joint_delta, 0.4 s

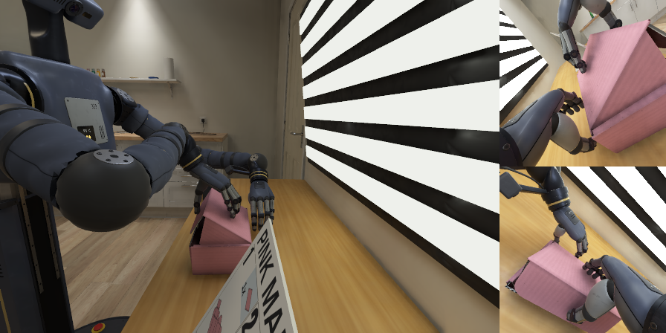R joints 69 24 -85 123 37 -98 88, 439 -11 121, -4 0 -100, 100 6 -4, 85, tips 15 -1 124, 21 102 125, 4 96 125, -13 93 122, -27 93 108. L joints 47 29 -51 77 96 -65 -64, 553 61 46, 1 -26 -97, -4 96 -26, 62, tips 15 -9 124, 21 -86 125, 4 -86 125, -13 -86 122, -27 -88 109. Torso joints 656. Base. Camera 523 -605 376, 1 98 -22, 100 -1 2

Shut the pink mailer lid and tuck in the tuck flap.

R499500499499498502500485t501504500i500500500m500500500r500500500l500501500 L496502500507498503503501t500500500i500499500m500500499r500500500l500500500 B500500500
